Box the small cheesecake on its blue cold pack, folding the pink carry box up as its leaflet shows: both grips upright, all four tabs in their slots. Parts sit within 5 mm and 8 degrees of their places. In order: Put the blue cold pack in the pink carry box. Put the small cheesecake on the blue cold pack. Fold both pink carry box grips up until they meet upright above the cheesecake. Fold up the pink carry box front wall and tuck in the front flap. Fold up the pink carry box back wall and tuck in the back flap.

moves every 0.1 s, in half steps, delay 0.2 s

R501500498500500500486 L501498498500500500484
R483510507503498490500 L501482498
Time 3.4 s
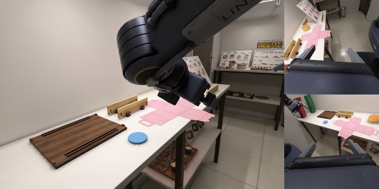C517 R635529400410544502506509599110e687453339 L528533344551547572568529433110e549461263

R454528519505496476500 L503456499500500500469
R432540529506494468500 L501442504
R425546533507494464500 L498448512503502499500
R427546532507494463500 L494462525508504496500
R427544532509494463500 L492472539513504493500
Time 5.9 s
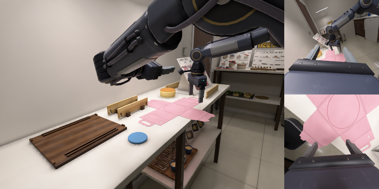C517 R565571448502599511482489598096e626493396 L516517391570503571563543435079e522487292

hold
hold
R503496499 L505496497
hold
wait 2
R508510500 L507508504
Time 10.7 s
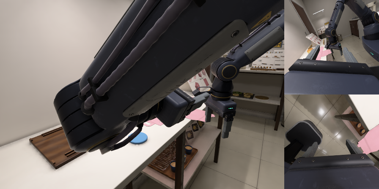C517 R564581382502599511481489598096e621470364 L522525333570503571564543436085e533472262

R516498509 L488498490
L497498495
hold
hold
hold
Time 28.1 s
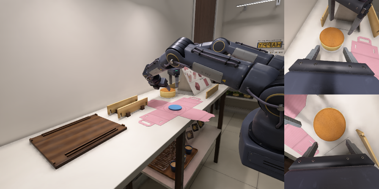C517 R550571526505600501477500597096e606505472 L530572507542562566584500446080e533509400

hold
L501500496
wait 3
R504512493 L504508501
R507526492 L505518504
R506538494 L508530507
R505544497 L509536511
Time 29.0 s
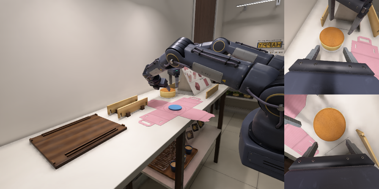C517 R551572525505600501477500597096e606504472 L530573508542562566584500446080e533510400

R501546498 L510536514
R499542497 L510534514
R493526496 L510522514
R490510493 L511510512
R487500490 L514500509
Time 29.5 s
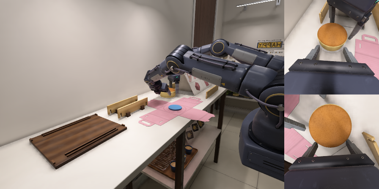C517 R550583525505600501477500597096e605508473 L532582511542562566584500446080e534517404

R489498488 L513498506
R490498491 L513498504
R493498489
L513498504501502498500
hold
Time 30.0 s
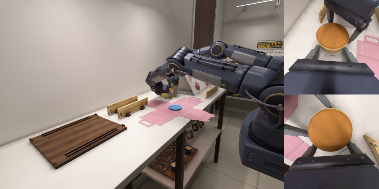C517 R548584525505600502478499597097e604510473 L533583513541562566585500447082e535518405

hold
R495484484 L513482498
R495468475 L513466492
R494456458 L513454473
R496458440 L514454454
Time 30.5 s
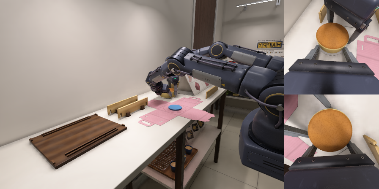C517 R548584524506600502478499598097e604509472 L533583513541562566585500447082e535517405

R495468415 L513464431
R498480399 L514478414
R497490388 L513488404
R497494388e512446460 L514490402
R498496386 L514492400
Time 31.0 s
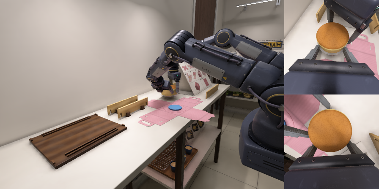C517 R549576510505600502478499598098e607493465 L534575498541563566585500447082e530502392

R499496389 L516492402
R500496387 L516494402
R498496386 L516494402
R497498388 L515496404e485484420
R499502397 L515500411e487492427
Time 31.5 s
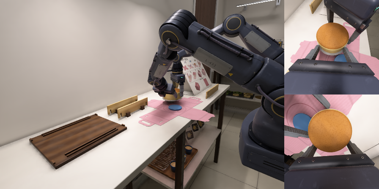C517 R550575481505600502478499598098e610478451 L534574469541562567585500448081e524489366

R497512415 L516510429e489500446
R497518434 L515518450e490508465
R497516461 L513514477e492512487
L514506496e494508500
R497500489 L513500504
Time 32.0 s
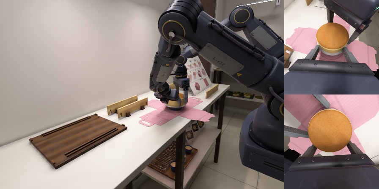C517 R550578462506600502478499598098e609475444 L535577450541562567585500448081e522488353

R497498491
hold
hold
R492504493 L508502507
R490510493497496501504 L506508508503504499504
R492512493 L506510506
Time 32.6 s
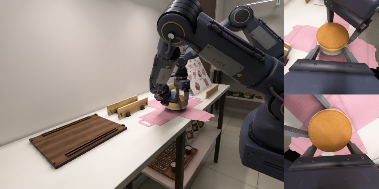C517 R550579461506600502478499598098e609475444 L535578449541562566585500448081e521489353

R497508495 L507506504
R510502503 L499504496
R520500510 L489502488
R517500512 L489498488
hold
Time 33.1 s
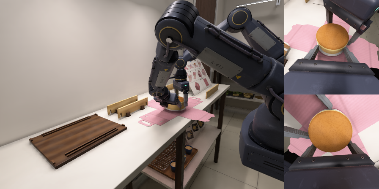C517 R549581461505600501477500597102e608476444 L534580449542562567585500447085e519491353

L501498498
R503498499
hold
hold
L504498501
L503498503
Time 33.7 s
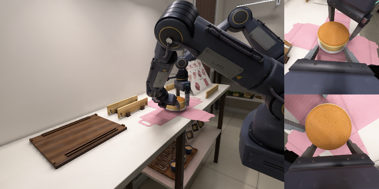C517 R551581462505600501476500597102e609475445 L532580448543561566584500446085e519491352

hold
hold
hold
R529484507499494502500 L487484475492502506500
R555472519499488502492 L471474453486504512509
R565472535499484502500 L460472446478506518500
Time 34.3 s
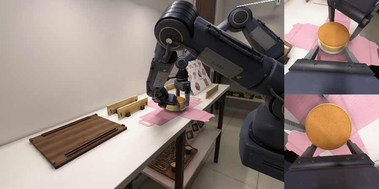C517 R551581462505600501476500597102e611474445 L532580448543562566584500446085e521489352

R553486546499480502500 L459486451473508521500
R542494555499476502500 L454494459469508524500
R536496559499476502500 L453498462469508526500
R536498559499476502500 L455500463469508526500
R536498559499476502500e529508541 L455500463469508524500
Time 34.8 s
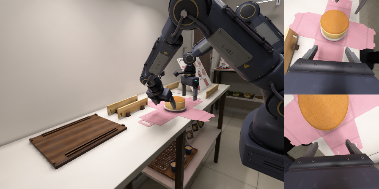C517 R565577473503600501459500591094e622470452 L521576435533581548581502441094e531477355

R537498562499478502500 L452502460469508524500
R539500564499478502500 L449504457469508524500
R540508565499476502500 L449510455469508526500
R538514560497476501500 L454516459469508524500
R539528556497478501500 L456528459472508523500
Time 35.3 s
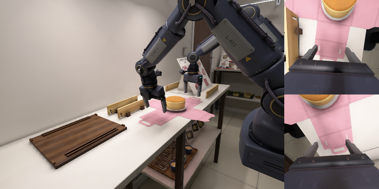C517 R574577489501600501441500581094e630471462 L508577425516596522576502435094e537473363

R536536547499482502500 L462536461475506519500
R527532529501488503500 L473532471483504514500
R515520513500494500500 L488518486491502508500
R505508504500498500500 L496508492
hold
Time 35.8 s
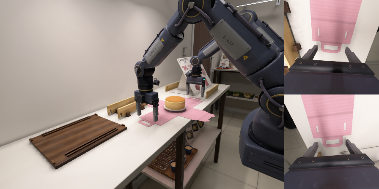C517 R582584501500600500429500570094e633475469 L498584416501600501572500430094e538475370

hold
hold
R500512500 L502512501
R500524500 L502524501
R499526502 L501526498
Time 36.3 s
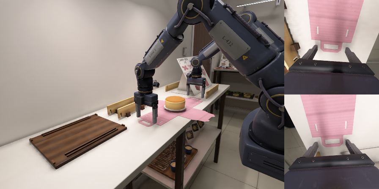C517 R582586502500600500429500570094e632476469 L498586416500600500572500430094e537476371

R500518500 L501516498
L503508499
hold
R503508497
hold
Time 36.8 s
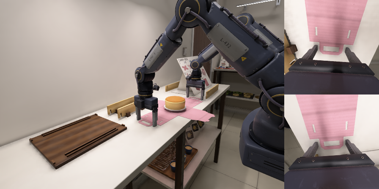C517 R582589502500600500429500570093e631478470 L498589416500600500572500430094e536478372

hold
R503506497
R503506497500500500481 L503504499500500500480
R503504497
hold
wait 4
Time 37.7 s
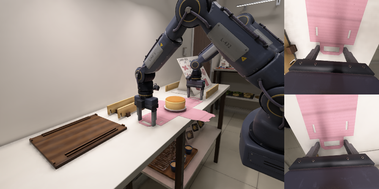C517 R582589502500600500429500570079e631478470 L498589416500600500572500430080e536478372

R501504498500500500494 L500504500500500500494
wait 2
R501492498 L500492500
R501478498 L502478501e502492488
R499462496 L504462501
R496454492 L508452502
R493448489 L510448507
R488444486 L513444512
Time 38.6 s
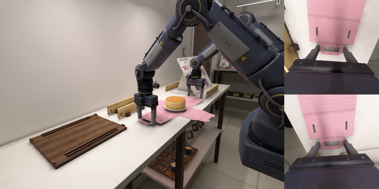C517 R582585502500600500429500570079e632476469 L498585416500600500572500430079e537476370

R481442479497498503500 L519442519503500499500
R477446474 L524444522505500497500
R472446470494500506500 L531448528506500495500
R469450465493500508500 L534450533508500494500
R467456465490500512500e513494498 L537456537511500491500
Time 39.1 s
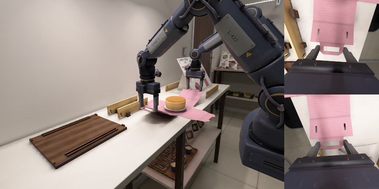C517 R578570498499600499429500570079e636470463 L502570420501600501572500430079e543469367

R464464461488498513500e511498504 L539462537514500488500
R464474460482498517500 L540474540518500483500
R461480456478500523500 L540482540524502478500
R464490460473500525500 L537490537527500475500
R469496465473500527500 L534496532529500473500
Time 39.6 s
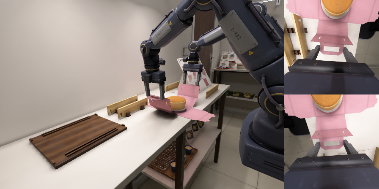C517 R570561489489599489429500570079e638468463 L511561429510599510572500430079e545468365

R475502471472500529500 L529500528529500473500
R480502477473500525514 L523502522527500475514
R488500486482500517504 L513502512518500483504
hold
hold
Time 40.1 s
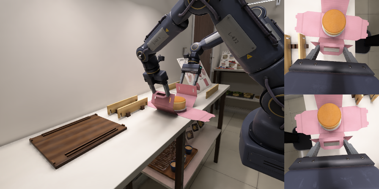C517 R561560481466588465429500570079e644472470 L519560437534588534571500430080e538472360

hold
hold
hold
L503498499
hold
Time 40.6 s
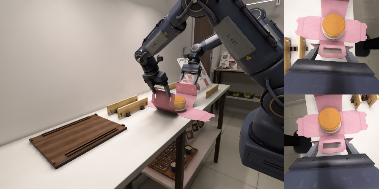C517 R561560480465587464429500570083e644472470 L519560438535587536571500430083e537472359

hold
hold
hold
hold
L501500498
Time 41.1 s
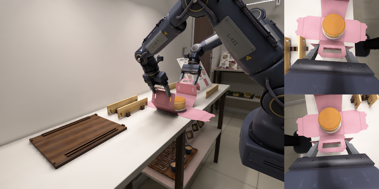C517 R561560480465587464429500570083e644472470 L519560438535587536571500430083e537472359

hold
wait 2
R496498492498496506505 L508496502506500494505
R488494484494492513512 L514494509515500486509
R482490478495484517500 L519494514519500481500
R477486474499478523520 L520494517521500481500
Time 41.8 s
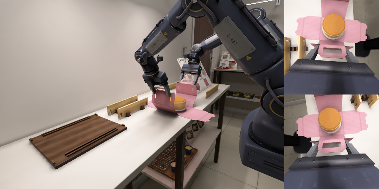C517 R560560480463585463427499569083e644473471 L520560438537584538571500430084e536473358

R477482472503474524500 L518494516521500481500
R482482476505472525507 L513496510521500479500
R484482476507470525500 L512498510521500479500
R484484476509472524500 L512498510521500479500
R485482474513470525500 L513498510521500479500
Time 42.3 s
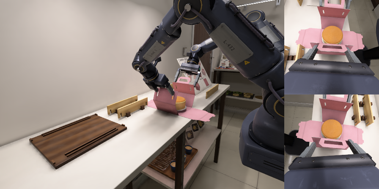C517 R555557474457578455417485554110e645475473 L523559442550570551572500430092e531477356

R487484475514470523500 L510500507521500481500
R490486478516470522500 L509500505514500488500
R491488481517472520500 L509500505506500494500
R491486482519472519500 L509500505
R492488485519470519500 L507500504501500498500
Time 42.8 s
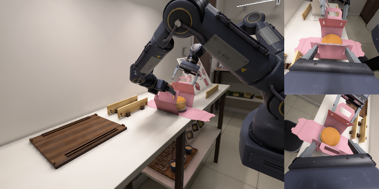C517 R551553468453574452412460524110e647476475 L526559444560551562572500430092e524484353

R490490484519470521500 L510498507
R490494486517472518500 L515500511
R488494486517472518500 L517500514
R485494487519470519500e492516512 L513500510
R483496486519470519500e490516512 L512498510
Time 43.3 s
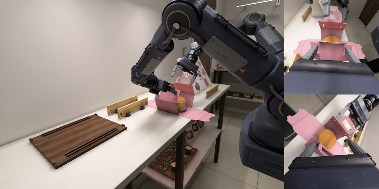C517 R548550464454574452418444493110e646477476 L528559447560550562572500430093e524485354

R483498486519470519500 L512500510
R482498484520470517500 L515500513
R481500486523472513500 L517502514
R480504483525472508500 L518504516
R477510478527474502496 L518506516
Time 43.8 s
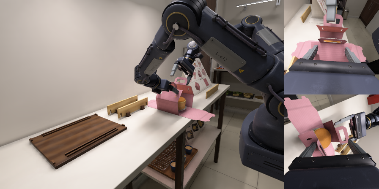C517 R543550461455576453433436461110e643480477 L531559450561550562572500430092e524485356

R476518478528482492500 L517506514
R477522478529492482486 L513504510
R481524479529498475500 L512502508
R486524483529500473491 L510502507
R492524491529500473500 L507502504
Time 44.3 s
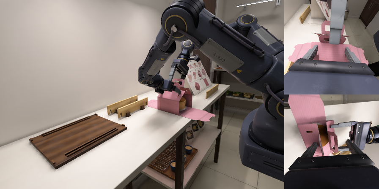C517 R538553456465586464439450438095e633479472 L535561454560550562572500430092e524486358

R499522496527500473489 L506502502
R504518501527500475500
R509514505526500477483
R518510516523500480500
R526504525518500483466 L503498499
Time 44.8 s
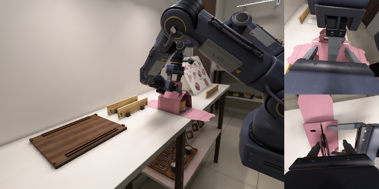C517 R535559454488598487431482429075e618478460 L536562455560550562572500430092e524486359

R523508522 L495492494
R512514508503500497500 L486486483500500500468e498498485
R509518505 L474472463e501490469
R506518502500500500487 L464460447
R504524501 L460456439
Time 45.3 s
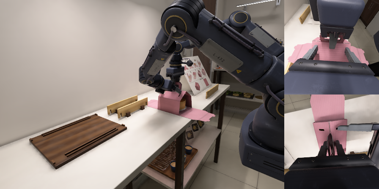C517 R540562458500600500430500428029e614478456 L534560453560550562572500430092e524485358

R504528501 L463460438500500500460
R503524499 L486472439503500499460
R503516499 L510488442506500495465
L516498463
hold
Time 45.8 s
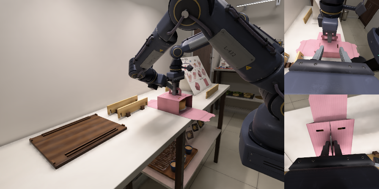C517 R540569459500600500430500428016e612480457 L526551437560549563572500431038e528479344

L504498499500502500500
R502500501500500500484
hold
hold
hold
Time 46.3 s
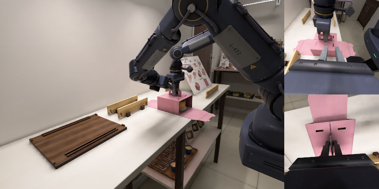C517 R540569459500600500430500428015e612480457 L527551433561547563572500430025e529478343

hold
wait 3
R503498503
hold
hold
R502500501
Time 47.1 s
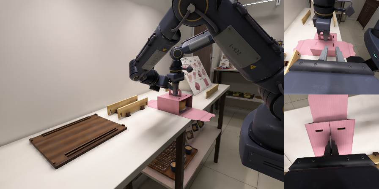C517 R540569459500600500431500428002e612480457 L527551433562547563572500430025e529478343

hold
R503500499 L508502496
R505500497 L532518472
R511500491 L559534445
R524498478 L576542430
R535498469 L581544427
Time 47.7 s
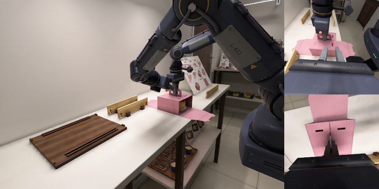C517 R540570459500600500431500428002e612480457 L530553431562547563572500430025e529478342

R529498473 L578544430
R520500483 L578546430
L576546431
R505500497 L573548433
L566558443
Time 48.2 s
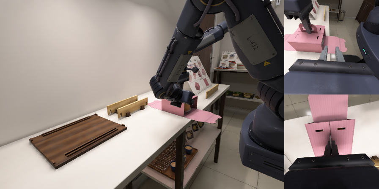C517 R546569453500600500430500428002e616476456 L551566411561547564572500431025e534475331

L553570458e457550484
R503500499 L539586475e436578491
L528592492
L528588511
L536570526
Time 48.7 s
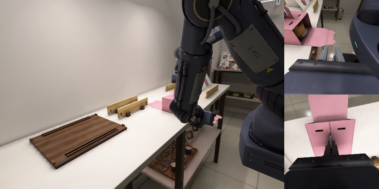C517 R546570453500600500430500428002e616476456 L564581400561547564572500431025e526484328

L551548545
L556520555
L545468543504504508500
L523422526512510514500
L501402517519514521500
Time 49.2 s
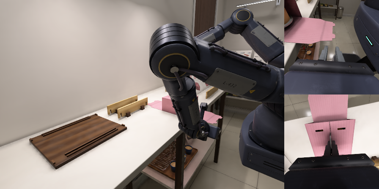C517 R546570453500600500430500428002e616476455 L574597409562547563572500430025e512508332

L488406519523516522500
L478414524524518522500
L470424530524518524500
L465436533524518524500
L467450532523518522500
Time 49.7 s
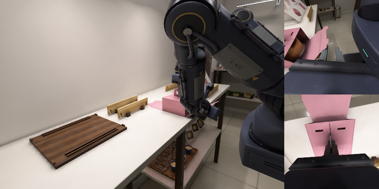C517 R546570453500600500431500428002e616476455 L574576415561547563561523424025e523487332

L479470521515512513500
hold
L502498501502500501500
hold
hold
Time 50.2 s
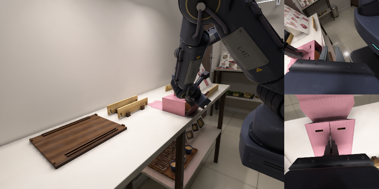C517 R546570453500600500431500428002e616476456 L567566421562547563547542422025e529479332

hold
hold
R504498501 L486488519508506509500
L469480539514510515500
R506500502 L460478548511508512500
R506500502 L462484543
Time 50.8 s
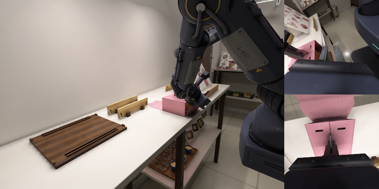C517 R546569453500600500431500428002e616476456 L565564423562547563543547423025e529479334

L468492536
L472498529
L475502526
L475504526
L484510518
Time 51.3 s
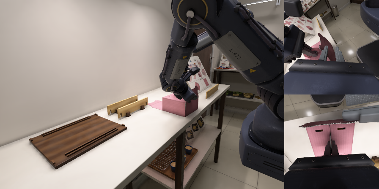C517 R546569454500600500430500428002e617476456 L557562432562547563540551423024e527481338

L495518503
L512518487
L521514479
L518514483
L511516491
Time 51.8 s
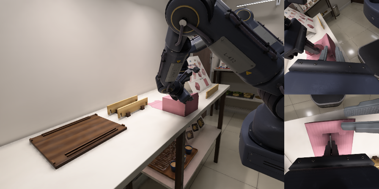C517 R546570454500600500430500428002e617475456 L554565435562547563540551424025e525484341

L502512501
L496508505
L491508510e489514507
L485510514
L482510517
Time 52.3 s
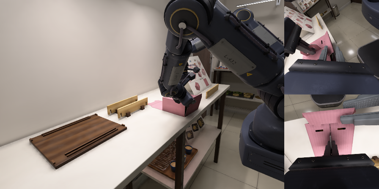C517 R547570454500600500430500428002e617476456 L556567433562546563540551424026e523485340

L482512517
R503496499 L488512513
hold
hold
L505496497499500502511
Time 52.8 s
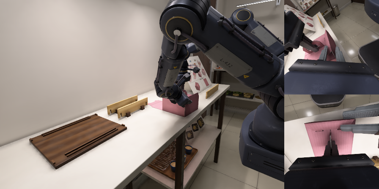C517 R547570454500600500430500429002e617475456 L552568436562546563540551424026e521488342

L507488492498498499500
L493476477492494493500
L471468464487490488500
L445466456483488482500
R504498499 L428470461481486481489
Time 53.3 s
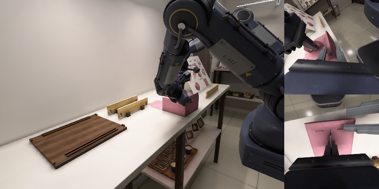C517 R547570453500600500430500428002e617475456 L550565432561547564545545423037e525483339

R511494491e507498504 L419486490481486481500
R520488483 L421500524483486482500
R522474482 L427514553484488483500
R520458483 L428522570484488485500
R517440484 L426526575484488485500
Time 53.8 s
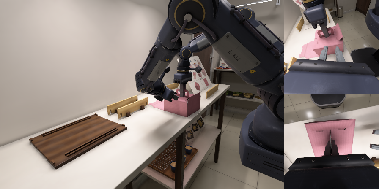C517 R549568451500600500430500428002e620473456 L530562432562547563560523424026e523485342

R514428488 L428526578484488485500
R512424489 L433524575486486485500
R512424489 L443522576485486487500
R511430491 L475516574490490491500
R511436493 L508510576
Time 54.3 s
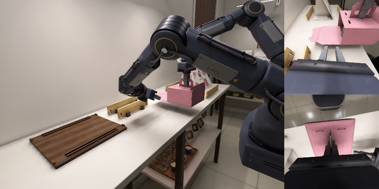C517 R552552448500600500430500428002e626468453 L512568450562547563569505428026e517498358

R508452496 L538506575
R505472497 L552502569500498500500
R503488499 L537500541
L516498515
hold
